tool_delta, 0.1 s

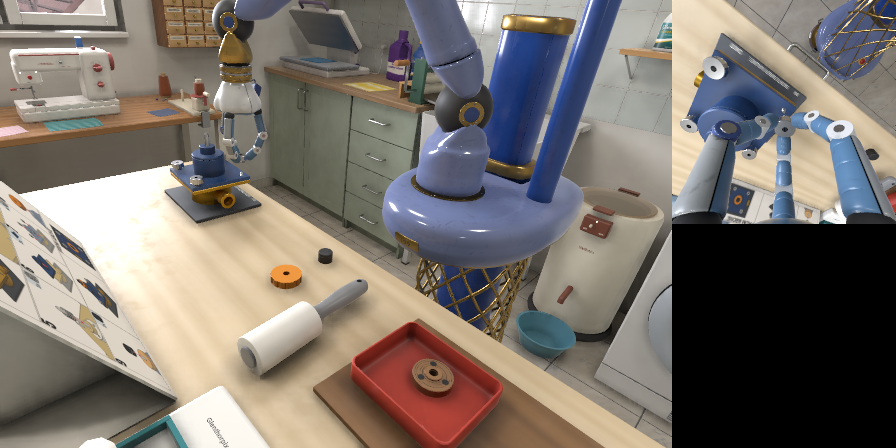R -185 293 824, 0 100 0, 73 0 -69, 19, tips 0 -16 146, 15 9 146, -16 9 146. Base. Camera 410, 3 48 88, 100 -6 0

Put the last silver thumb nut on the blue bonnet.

R500500500500500500485t500511495i485493493m513493493 B500500500
